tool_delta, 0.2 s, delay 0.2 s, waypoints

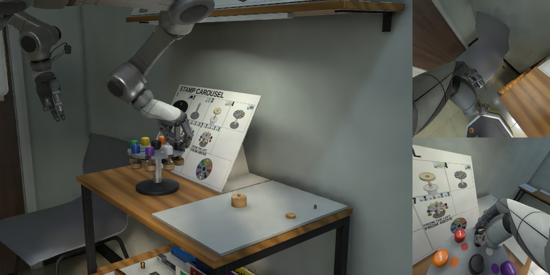R -83 299 1254, 17 94 31, 93 -5 -36, 16, tips 16 34 134, 26 65 135, 6 68 135, -11 47 60. L -468 238 1435, 37 86 -34, 37 -47 -80, 49, tips 13 -18 134, 26 -84 136, 7 -84 136, -11 -43 72. Base. Camera 1238, 0 22 98, 100 1 0

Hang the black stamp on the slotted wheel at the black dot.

R501501500500499500501t500499500i500501500m500501500r500500500 L500501500500500500499t500500500i501500500m500500500r500500500 B500500500
